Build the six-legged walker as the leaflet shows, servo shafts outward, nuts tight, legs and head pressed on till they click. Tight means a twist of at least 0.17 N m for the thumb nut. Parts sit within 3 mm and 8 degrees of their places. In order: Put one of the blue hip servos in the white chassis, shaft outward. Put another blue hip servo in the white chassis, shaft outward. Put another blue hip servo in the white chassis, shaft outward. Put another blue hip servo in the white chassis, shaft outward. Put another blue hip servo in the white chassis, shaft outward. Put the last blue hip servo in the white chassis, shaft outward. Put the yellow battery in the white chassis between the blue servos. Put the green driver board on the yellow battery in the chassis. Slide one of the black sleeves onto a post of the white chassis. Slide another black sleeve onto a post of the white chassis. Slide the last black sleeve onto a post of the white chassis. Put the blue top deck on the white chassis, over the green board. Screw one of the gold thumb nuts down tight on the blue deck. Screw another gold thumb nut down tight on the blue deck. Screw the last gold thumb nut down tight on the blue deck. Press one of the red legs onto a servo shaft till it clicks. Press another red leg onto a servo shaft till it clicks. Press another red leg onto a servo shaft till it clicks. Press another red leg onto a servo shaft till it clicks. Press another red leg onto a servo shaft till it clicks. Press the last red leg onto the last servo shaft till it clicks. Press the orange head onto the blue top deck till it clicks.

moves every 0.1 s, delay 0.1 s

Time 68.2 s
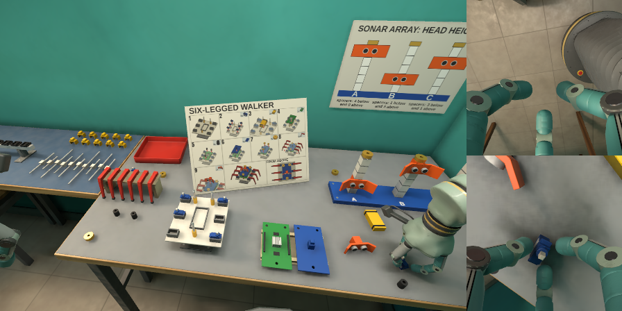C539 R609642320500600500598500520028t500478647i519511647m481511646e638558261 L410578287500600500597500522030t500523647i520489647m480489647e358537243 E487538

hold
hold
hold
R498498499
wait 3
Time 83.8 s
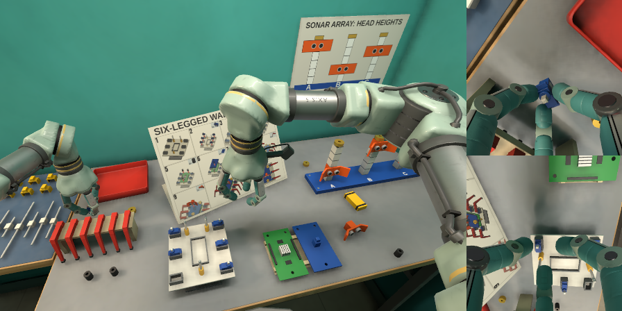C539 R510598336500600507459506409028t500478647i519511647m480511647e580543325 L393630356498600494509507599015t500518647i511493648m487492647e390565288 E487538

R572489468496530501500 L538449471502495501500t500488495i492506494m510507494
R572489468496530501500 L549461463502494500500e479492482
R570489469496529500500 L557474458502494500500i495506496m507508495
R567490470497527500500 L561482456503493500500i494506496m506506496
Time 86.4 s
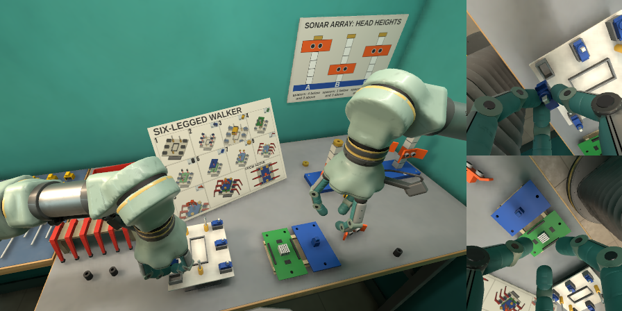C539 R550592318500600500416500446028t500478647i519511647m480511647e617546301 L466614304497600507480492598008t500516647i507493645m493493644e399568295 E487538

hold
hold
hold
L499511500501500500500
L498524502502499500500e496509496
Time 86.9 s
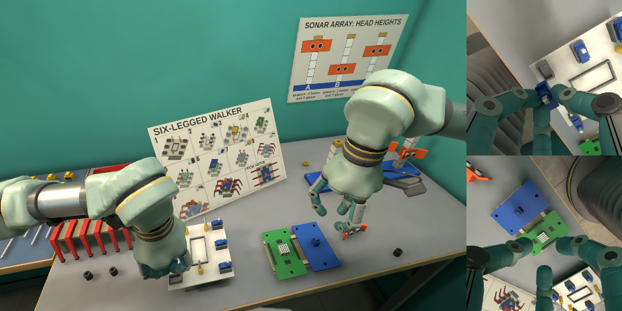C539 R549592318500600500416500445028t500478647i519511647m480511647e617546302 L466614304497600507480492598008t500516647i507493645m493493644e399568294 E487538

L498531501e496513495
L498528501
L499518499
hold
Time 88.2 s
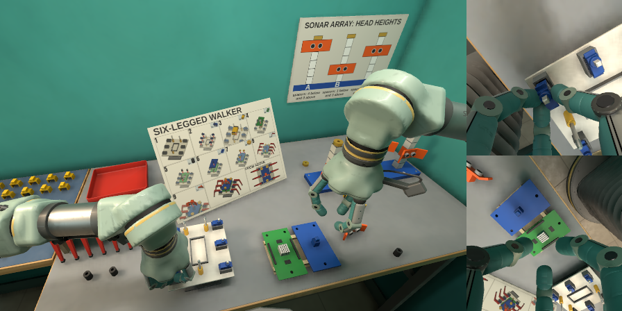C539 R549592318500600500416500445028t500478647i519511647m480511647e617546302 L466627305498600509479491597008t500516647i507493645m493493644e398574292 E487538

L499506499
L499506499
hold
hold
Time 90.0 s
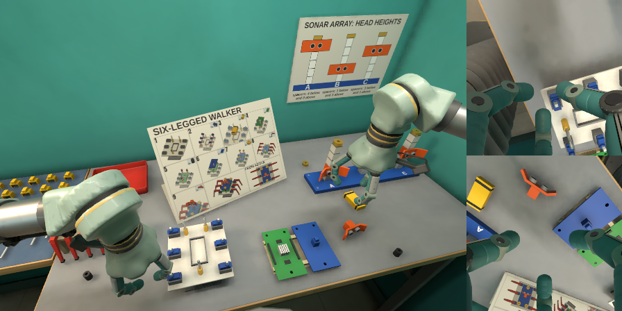C539 R577604350498600507409501458058t500463647i532518647m468518647e624552292 L449614299499600506447494585028t500523647i518489646m482489647e380568280 E487538

R547528552505508501500 L433463476497458498500
R544528549504507501500 L433463476497459498500
R534525539504505501500e489506515 L434463476497459499500
R524520528503504500500e489507513 L436465477497461499500
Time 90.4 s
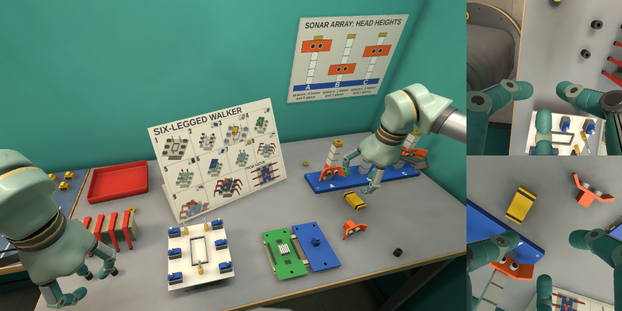C539 R593614367497599511406501466058t500463647i532518647m468518647e622555296 L427602292500600503414498551028t500523647i519489647m481489647e364562260 E487538

R512512515e493504508 L446471480497467499500
L459478485498476499500
L476487491499486500500
hold
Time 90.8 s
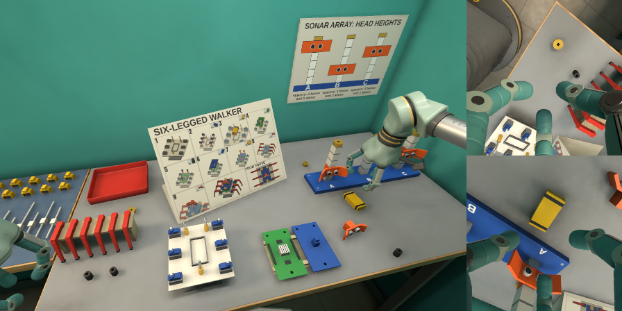C539 R598619373497599513405502468058t500463647i532518647m468518647e621557298 L410593286501600501402500518028t500523647i519489647m481489647e357557245 E487538

L497497498
hold
hold
L500499499500500500500
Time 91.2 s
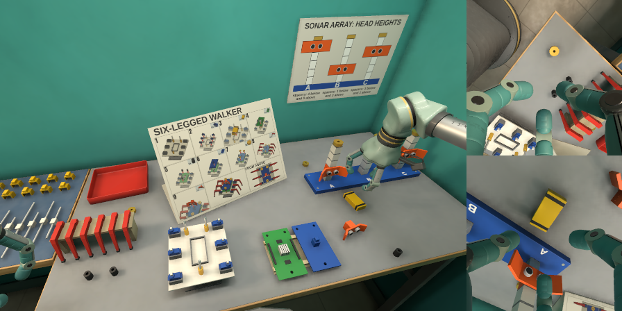C539 R598619373497599513405502468058t500463647i532518647m468518647e621556298 L408592286500600500401500514028t500523647i519489647m481489647e357557244 E487538

R499503498
R499512498
R499527497
R499542496
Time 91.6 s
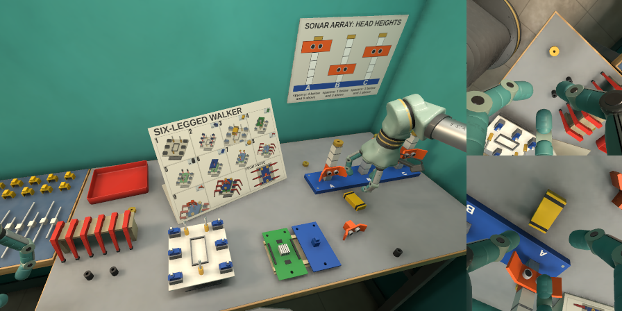C539 R598622373497599513405502468058t500463647i532518647m468518647e621558298 L408592286500600500401500514028t500523647i519489647m481489647e357557244 E487538

R499550496
R499551496
R499542497
R499530497
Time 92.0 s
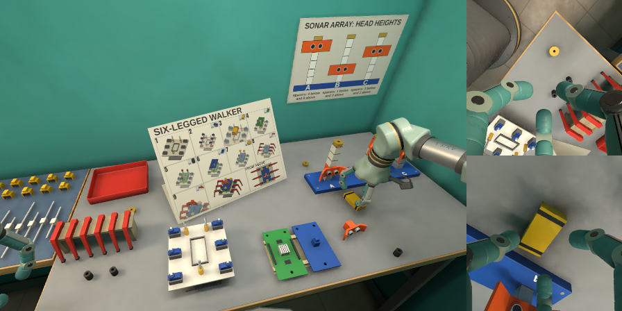C539 R597639372497599513405502468058t500463647i532518647m468518647e619565298 L408592286500600500401500514028t500523647i519489647m481489647e357557244 E487538

R499517498 L499499498
hold
hold
hold
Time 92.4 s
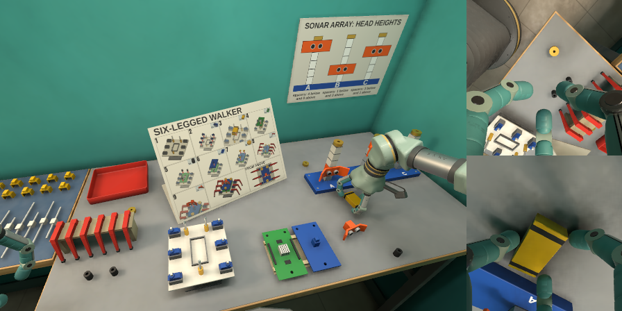C539 R597644372497599513405502468057t500463647i532518647m468518647e619567298 L408592286500600500401500514028t500523647i519489647m481489647e357557244 E487538

R500499499t500504500i496498500m504498500
Rt500505500i495497500m504497500
Rt500505500m504497500
Rt500505500i495497500m504497500
Rt500500501i495497500m504497500
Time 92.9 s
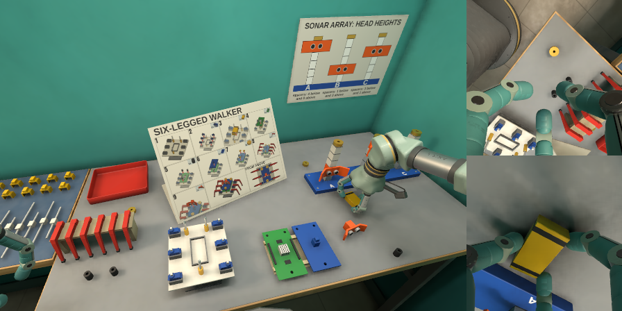C539 R597644372497599513405502469048t500468647i528516647m472516647e619567298 L408592286500600500401500514028t500523647i519489647m481489647e357557244 E487538

Rt500499500m501500500
Ri495497500m499500500
Ri498498499
Rt500506498i496497498m505497498
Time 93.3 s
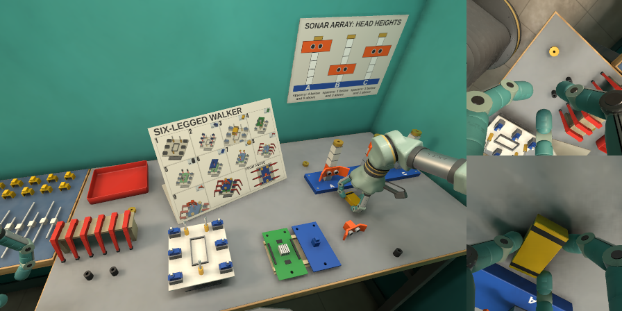C539 R597644372497599513405502468046t500466647i524514647m473516647e619567298 L408592286500600500401500514028t500523647i519489647m481489647e357557244 E487538

Rt500510498i493495497m510494497
R499497499t500512497i490494496m513493496
R497492498i491493496m509493497
R494486495i492493496m507494497
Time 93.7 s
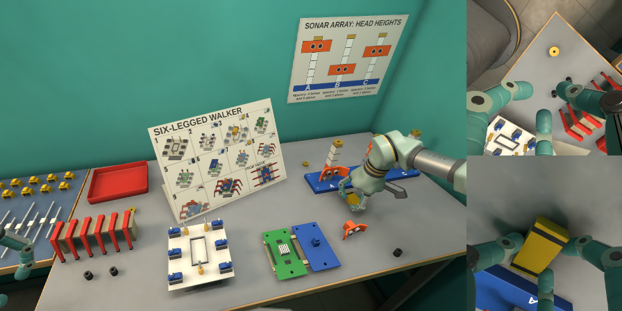C539 R597643372497599513405502468036t500469647i518514645m481514645e619567298 L408592286500600500401500514028t500523647i519489647m481489647e357557244 E487538

R486481491i496493498m504494498
R477478485500501501500m504493498
R466476479
R457474474500502501500
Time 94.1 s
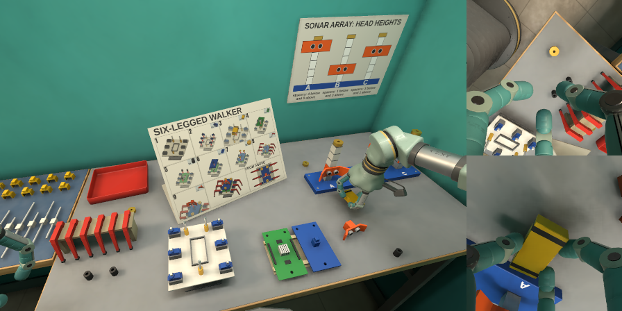C539 R591637368497599514405501469035t500468647i518514645m481514645e621564297 L408592286500600500401500514028t500523647i519489647m481489647e357557244 E487538

R447473470500503500500
R440473467500503500500
R435475467500503500500i497492498m503492498e489494514
R432477467e483495520
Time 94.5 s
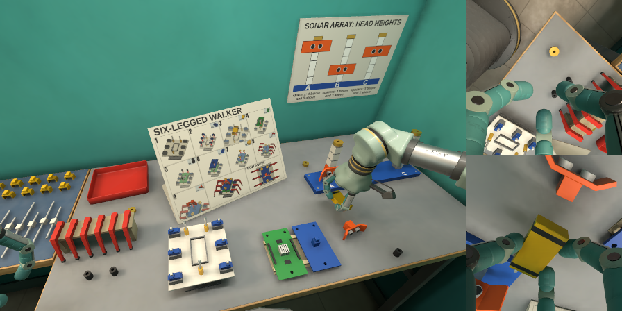C539 R573629359497599514404501472035t500468647i518514645m481514645e620562297 L408592286500600500401500514028t500523647i519489647m481489647e357557244 E487538

R430480469499502500500e477496526 Le501503503
R429482470e471497531
R428484471500502501500
R427485471 L500499499
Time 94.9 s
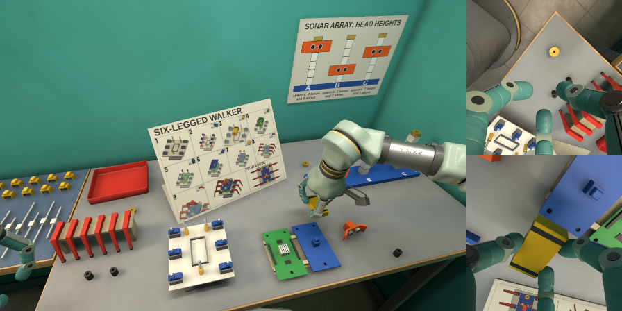C539 R549623349498599514403501474035t500468647i518513645m481513645e612561306 L408592286500600500401500514028t500523647i519489647m481489647e357558245 E487538

R427486472
R427486473499501500500i498492497m502492497
R427487473499501500500
R426487474
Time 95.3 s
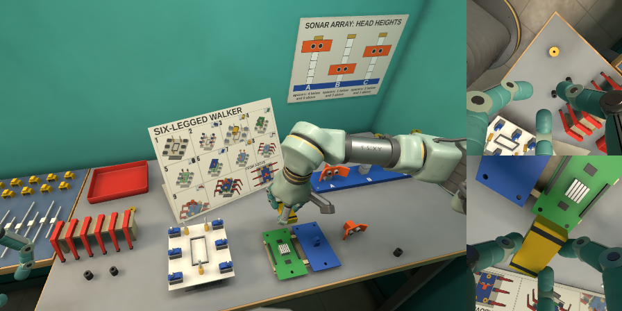C539 R525619341498599514403501476035t500468647i518513645m481513645e596561319 L408592286500600500401500514028t500523647i519489647m481489647e357557245 E487538

R426488473500501501500
R426487474t500512496i499493499m501493498
R427488473500501501500
R427489474500501500500
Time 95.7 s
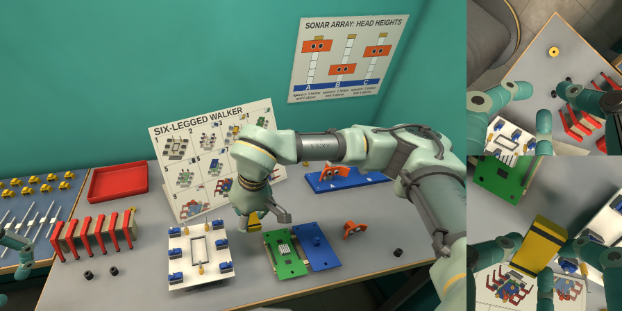C539 R501615332497599514403501477036t500468647i518513645m481513645e573561328 L409592286500600500401500514028t500523647i519489647m481489647e357557244 E487538

R429497474500502500500
R433506475
R448523480
R466534486
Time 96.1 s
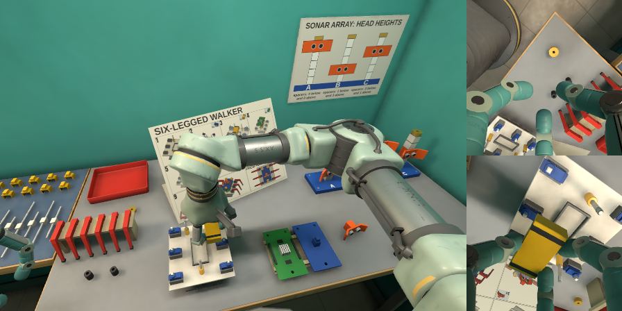C539 R479617325498599514402501478036t500468647i518513645m481513645e549562331 L409592286500600500401500514028t500523647i519489647m481489647e358557245 E487538

R484534493500500501500
R495526496i500492498m500493499
R500514499
R501506499
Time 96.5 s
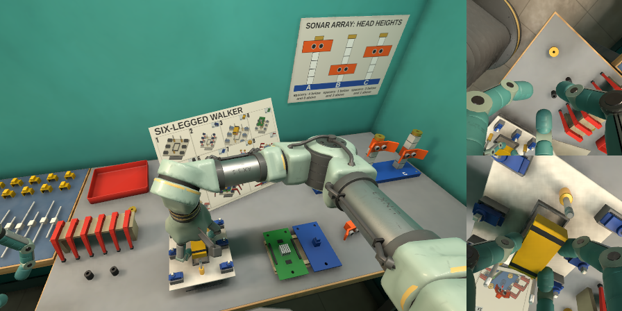C539 R474627323498599513402501479036t500468647i518512645m481513645e544570330 L409592286500600500401500514028t500523647i519489647m481489647e358557245 E487538

hold
hold
hold
hold
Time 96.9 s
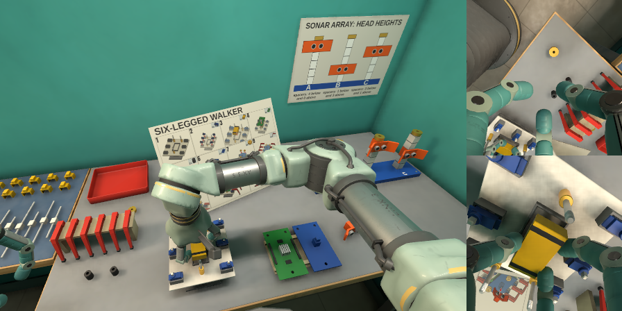C539 R474627323497599513402500478036t500468647i519512645m481513645e544570330 L409592286500600500401500514028t500523647i519489647m481489647e358557245 E487538

hold
hold
R503498499
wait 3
R501499500
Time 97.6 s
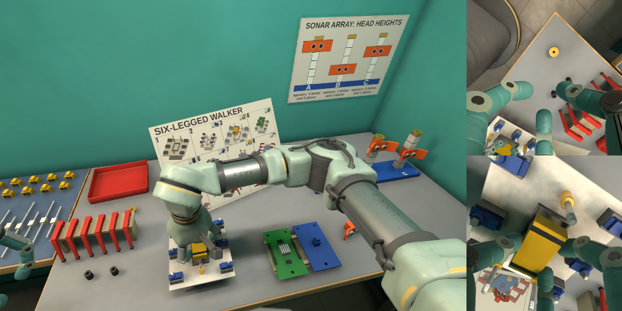C539 R475627323497599513402500478036t500468647i519512645m481513645e545570330 L409592286500600500401500514028t500523647i519489647m481489647e358557245 E487538

hold
hold
R501500499501500499500
R501502499502501498500
R500504499502502497500
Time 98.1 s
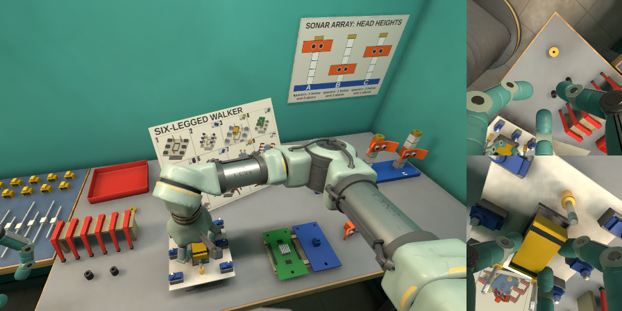C539 R475628323498599514402501479036t500468647i519512645m481513645e544570330 L409592286500600500401500514028t500523647i519489647m481489647e358557245 E487538

R500505499502502497500
R500505499
R501506498
R501506499
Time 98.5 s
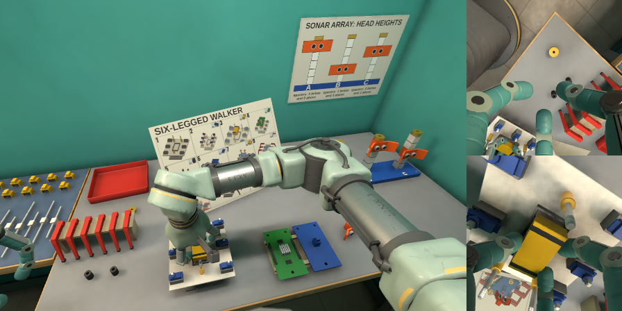C539 R475630323501599516402504480036t500468647i519512645m481513645e542570330 L409592286500600500401500514028t500523647i519489647m481489647e358557245 E487538

R501504499
Ri501493499
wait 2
Rt500509497i500496500m501496499
R502501500t500503499i500499500m500499500
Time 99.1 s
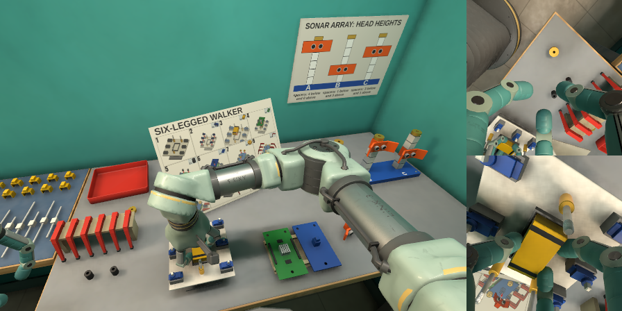C539 R474630323501599516402504480036t500467647i518512644m481512644e542571330 L409592286500600500401500514028t500523647i519489647m481489647e358557245 E487538

Rt500499500i501500500m499500500
R502499500t500498500i502501500m498501500
R501496500t500497500i504502500m496502500
R502489500t500496500i506503501m494503501
R504475500500497499500t500496499i512506502m490504501
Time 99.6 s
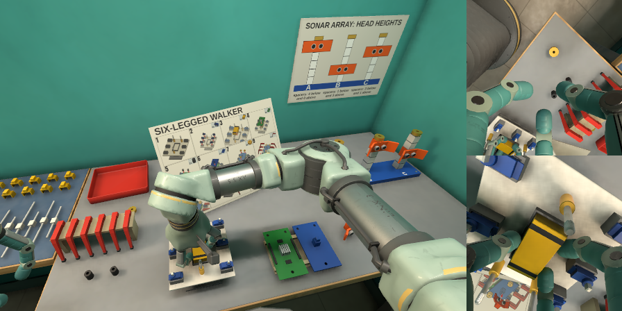C539 R475630323501599516402505480041t500464647i520514644m479514644e542570330 L409592286500600500401500514028t500523647i519489647m481489647e358557245 E487538

R511463500500493499500t500499500i511505503m491504502
R526460502498480497500t500501500i508503502
R543467504496468496500t500502500
R557482507495457495500m498501500
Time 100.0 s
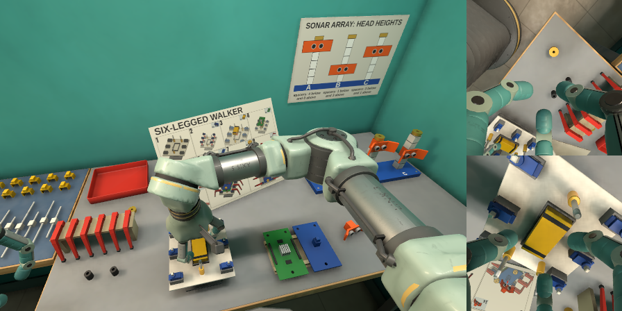C539 R479620324501599515405506469057t500462647i531518646m470518646e549561331 L409592286500600500401500514028t500523647i519489647m481489647e358557245 E487538

R565497507494451495500
R567507507494448495500m499500500
R568511507494447495500
R567512507495447496500
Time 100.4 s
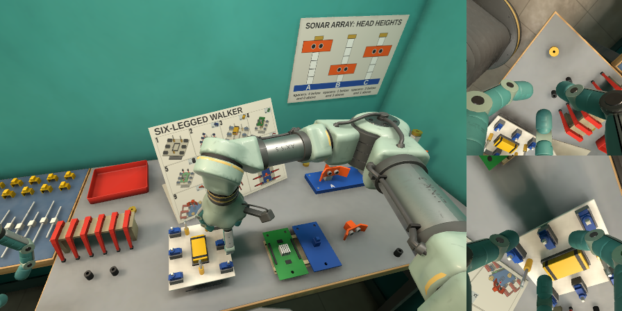C539 R499618326500600509436507424058t500463647i532518646m468519646e571556329 L409592286500600500401500514028t500523647i519489647m481489647e357557244 E487538

R567513507495448497500
R565513507495449498500
R562514506495452499500e554490474 Le501499502
R550514505496461499500e540493479
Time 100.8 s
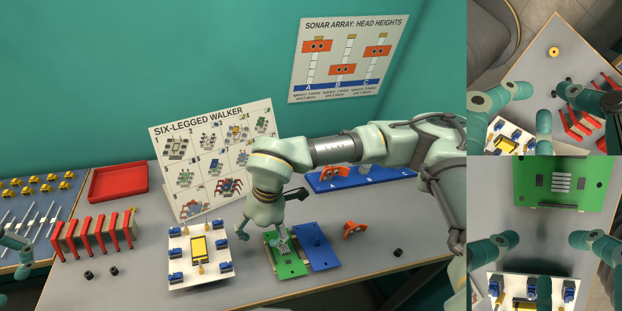C539 R521623328500600503489503401058t500463647i532518646m468518646e593553321 L408592286500600500401500514028t500523647i519489647m481489647e357557244 E487538

R536512503497472500500
R519508501498484500500
R509504500
R502501500500497499500
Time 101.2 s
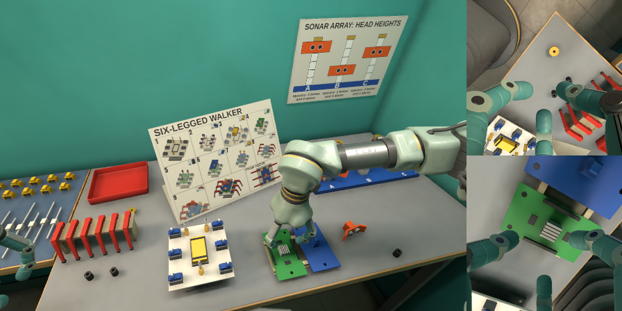C539 R532628329499600500521500402058t500463647i532518646m468518646e600553317 L408593286500600500401500514028t500523647i519489647m481489647e357558244 E487538

hold
R500499499
hold
R501501498t500508500i493496500m507496500
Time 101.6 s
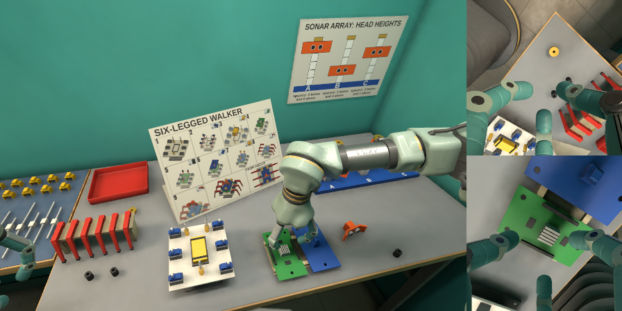C539 R532628330500600500522500403058t500463647i532518646m468518646e600553317 L408593286500600500401500514028t500523647i519489647m481489647e357558244 E487538

R501504499t500512500i490494500m510494500
R501510498t500503500i499499500m502499500
R501516498500501500500t500504498i494496498m506497498
R501521498t500503500i497498500m503499500
